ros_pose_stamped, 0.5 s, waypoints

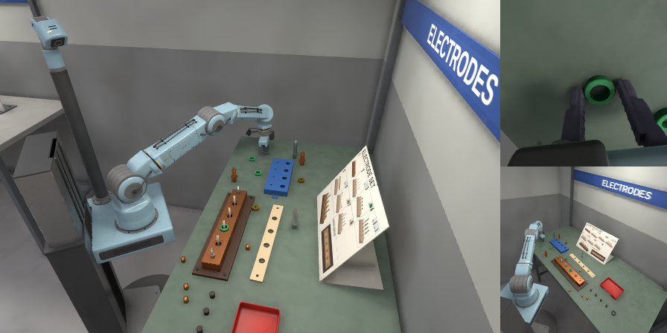R 739 238 878, 10 -7 -99, -58 -82 0, 35. Base. Camera 129 -1042 1734, 31 77 -56, 92 -38 -1
pose: {position: {x: 0.7389, y: 0.2382, z: 0.8781}, orientation: {x: 0.952, y: -0.301, z: 0.057, w: 0.017}}
gripper: {position: 0.0354}
base: {forward: 0.0000, left: 0.0000, turn_left: 0.000}

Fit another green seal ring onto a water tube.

pose: {position: {x: 0.7386, y: 0.2368, z: 0.8771}, orientation: {x: 0.952, y: -0.301, z: 0.058, w: 0.017}}
gripper: {position: 0.0004}
base: {forward: -0.0001, left: 0.0000, turn_left: 0.000}
